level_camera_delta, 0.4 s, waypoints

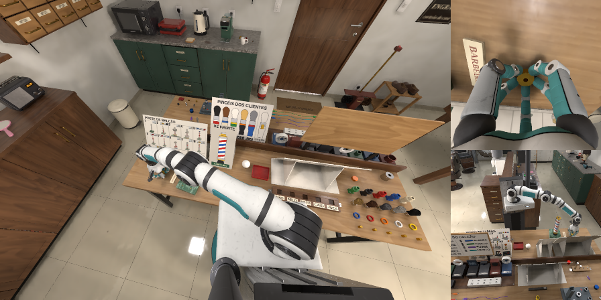R -416 918 415, 0 100 0, -56 0 83, 27, tips 0 -22 145, 20 -7 144, 13 17 145, -13 17 145, -21 -7 144. Base. Camera 936, 0 84 54, 100 0 0

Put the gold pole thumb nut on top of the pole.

R551368489500456500485t500505498i492503496m494494496r506494496l507502497 B500500500
